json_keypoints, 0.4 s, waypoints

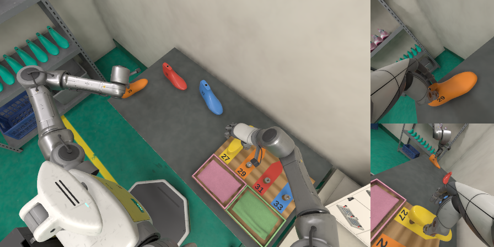R 583 -186 161, 4 -1 -100, 7 100 -1, 65, tips 12 11 134, 25 91 135, 7 91 135, -11 92 132. L 508 483 77, -1 0 -100, -18 -98 0, 18, tips 16 -35 134, 24 -68 135, 6 -69 135, -11 -67 132. Base. Camera 274 -237 978, 26 31 -91, 65 -76 -7
{"right": {"points": [578.0, -184.9, 280.7, 580.0, -228.3, 161.1, 586.2, -144.0, 160.5], "thumb": [12.0, 10.6, 134.0], "index": [25.0, 91.3, 135.4], "middle": [6.6, 91.3, 135.0], "ring": [-11.1, 91.9, 131.7]}, "left": {"points": [509.1, 482.8, 197.5, 504.9, 464.3, 77.5, 511.8, 501.5, 77.5], "thumb": [16.0, -34.6, 133.6], "index": [24.1, -67.9, 135.3], "middle": [6.2, -69.3, 134.5], "ring": [-11.5, -67.4, 131.6]}, "base": [0.0, 0.0, 0.000]}

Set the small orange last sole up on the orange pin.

{"right": {"points": [578.2, -184.4, 282.8, 580.1, -228.3, 163.2, 586.4, -143.1, 162.6], "thumb": [12.0, 9.6, 134.0], "index": [25.0, 91.7, 135.4], "middle": [6.6, 91.6, 135.0], "ring": [-11.1, 92.1, 131.7]}, "left": {"points": [509.3, 483.2, 198.5, 506.5, 471.9, 78.5, 510.6, 494.5, 78.5], "thumb": [19.0, -69.5, 117.7], "index": [21.7, -46.8, 126.3], "middle": [5.8, -60.2, 131.0], "ring": [-11.3, -61.5, 129.9]}, "base": [0.2, 0.1, 0.000]}
